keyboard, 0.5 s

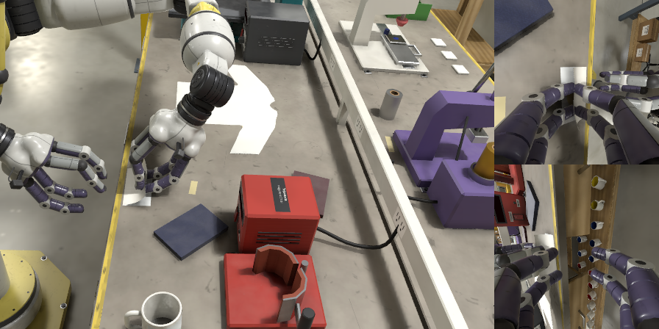R -329 966 978, 77 63 7, -63 77 -5, 75, tips 30 -54 235, 29 46 235, -29 46 235, -29 -48 235. L -181 927 1007, -50 86 -12, -86 -51 -7, 0, tips 28 5 233, 29 -13 236, -29 -11 236, -29 8 233. Camera 1842, 8 64 76, 99 -12 0

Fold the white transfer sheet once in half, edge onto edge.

R> a15 r5 s29 l3 x31 thumb 0 12 0 index 0 -9 -1 middle 0 -9 -1 ring 0 10 -1 L> a34 f1 s8 i1 l2
